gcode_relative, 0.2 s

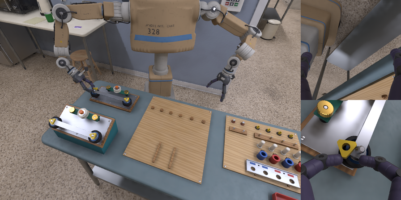R 276 -461 943, 26 64 -73, 94 2 35, 23, tips 0 -20 130, 0 20 131. L 292 340 916, 9 -24 -97, 94 34 0, 126, tips 0 75 146, 0 -74 147. Base. Camera 1078 -120 1653, -70 3 -71, 4 100 0

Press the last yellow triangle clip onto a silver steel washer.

T1 G91 G1 X-0.9 Y-3.4 Z2.1 A-0.5 B0.1 C0.0 S34.4
